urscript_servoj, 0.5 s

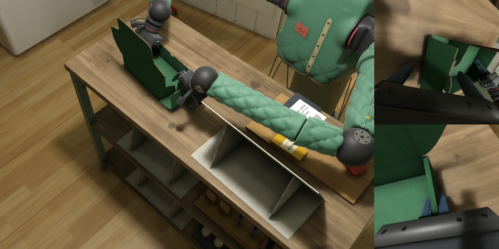R joints 124 77 -120 125 -111 68 -122, 704 -438 22, 56 -5 -83, -9 -100 0, 9. L joints 95 24 -87 101 107 -62 69, 725 -159 50, -5 -55 -83, -7 -83 56, 105. Torso joints 450. Camera 1405 546 1218, -41 -41 -81, -71 70 1
servoj([2.1588, 1.3430, -2.0912, 2.1875, -1.9360, 1.1875, -2.1371]) # right
rq_move(234) # right
servoj([1.6609, 0.4270, -1.5139, 1.7580, 1.8677, -1.0882, 1.2018]) # left
rq_move(12) # left
set_torso([0.450])

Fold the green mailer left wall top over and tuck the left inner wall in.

servoj([2.1542, 1.3458, -2.0945, 2.1934, -1.9647, 1.1775, -2.1232]) # right
rq_move(238) # right
servoj([1.6432, 0.4112, -1.4774, 1.7492, 1.8788, -1.0473, 1.2045]) # left
rq_move(19) # left
set_torso([0.449])
